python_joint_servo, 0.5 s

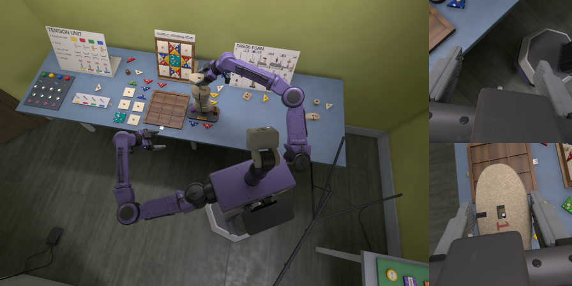R joints 122 16 68 65 -26 -58 -6, 650 42 386, 35 62 -70, 87 -49 0, 68. L joints 81 91 105 103 -16 -98 -44, 442 350 248, 7 -70 -71, -100 -9 0, 89. Torso joints 746. Base. Camera -74 207 1331, 34 -11 -93, -33 -94 -1
right.servo_j([2.127, 0.278, 1.183, 1.135, -0.459, -1.011, -0.113])
right.gripper.move(0.068)
left.servo_j([1.406, 1.582, 1.831, 1.790, -0.276, -1.713, -0.768])
left.gripper.move(0.089)
torso.move(0.746)
base.move(0.000, 0.000, 0.000)

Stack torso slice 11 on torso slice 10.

right.servo_j([2.115, 0.286, 1.168, 1.164, -0.477, -0.970, -0.125])
right.gripper.move(0.059)
